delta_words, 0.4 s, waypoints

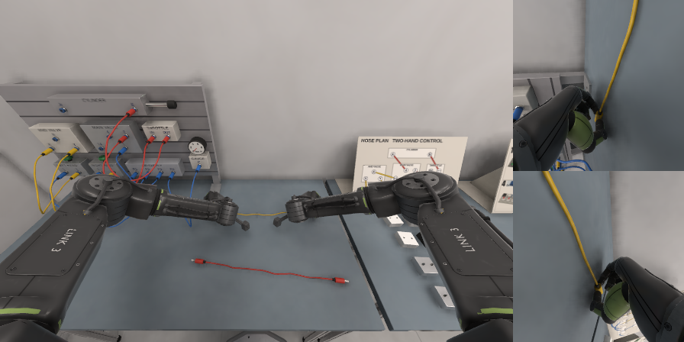R 248 588 439, 70 71 4, -5 0 100, 3, tips 17 33 107, 18 59 108, 6 43 74, -10 41 65, -21 39 59. L -204 588 440, -70 71 10, -14 0 -99, 2, tips 18 -34 106, 19 -58 108, 7 -44 65, -10 -42 57, -22 -41 52. Base. Head 0 40. Camera 1441, 0 65 76, 100 0 0

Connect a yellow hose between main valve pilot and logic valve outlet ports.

R right 0 tipaway 0 close 3t501507496i502492495m500500495r500500495l501501495 L up 3 close 2t500498499i501504498m500500500r500500501l500500500 B500500500
